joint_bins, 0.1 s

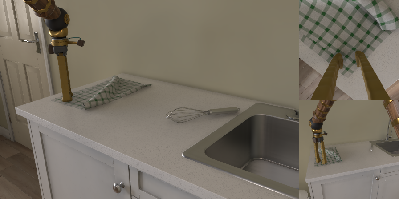R joints -26 26 100 0 53 64, 763 357 933, 0 0 -100, -63 -78 0, 40. Camera 24 -800 1377, 69 64 -34, 66 -75 -5

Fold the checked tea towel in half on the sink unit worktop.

128 128 128 128 128 128 56
